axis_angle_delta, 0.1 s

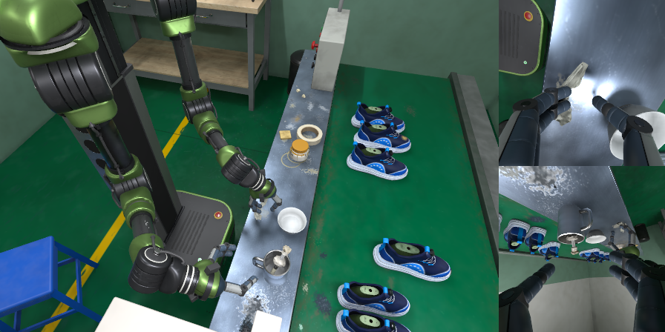R 460 -345 937, 47 67 -57, -82 58 0, 79, tips 0 -49 145, 12 48 147, -12 48 146. L 459 -58 770, 12 2 -99, 98 18 12, 30, tips 0 24 146, 12 -24 147, -12 -24 147. Camera 573 -612 1680, -19 61 -77, 96 29 -1

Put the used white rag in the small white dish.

right position: 0.0 0.0 0.0; gripper: 8.0; thumb: 0.0 0.1 0.0; index: 0.0 0.0 0.0; middle: 0.0 0.0 0.0
left position: -0.6 0.7 -0.4; rotation: 0.99 0.12 0.12 0.2; gripper: 3.7; thumb: 0.0 0.0 0.0; index: 0.0 -0.6 0.1; middle: 0.0 -0.7 0.2
